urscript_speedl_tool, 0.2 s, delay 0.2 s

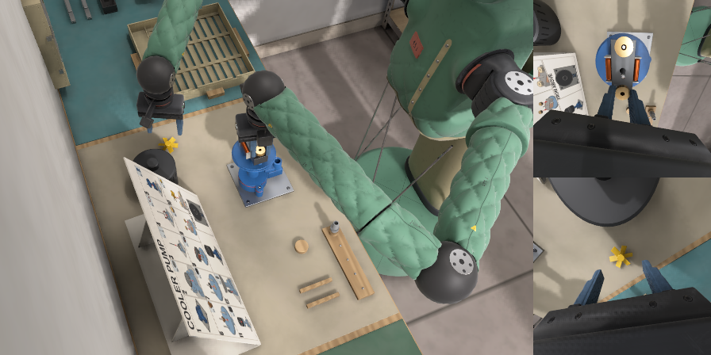R -210 1231 917, 0 100 0, -100 0 5, 68. L 37 1113 775, 0 100 0, 98 0 19, 23. Base. Camera 1306, 4 85 53, 100 -5 0

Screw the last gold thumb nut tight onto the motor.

speedl(in_tool([0.000, 0.000, 0.000, 0.00, 0.00, 0.00]), a=5) # right
rq_move(97) # right
speedl(in_tool([0.002, -0.009, -0.004, 0.01, 0.01, 1.96]), a=5) # left
rq_move(226) # left
set_base([0.000, 0.000, 0.00])
